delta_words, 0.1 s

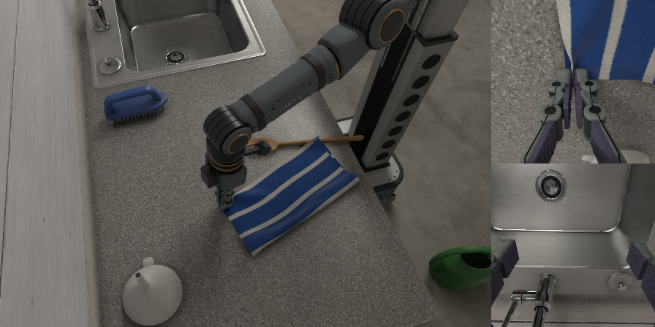R -238 605 1008, 0 100 0, 28 0 -96, 106. L -49 736 389, -8 100 -5, 56 0 -83, 2. Camera 765, 0 84 55, 100 0 0

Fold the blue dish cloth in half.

R right 0 tipaway 0 L right 0 tipaway 0 close 2
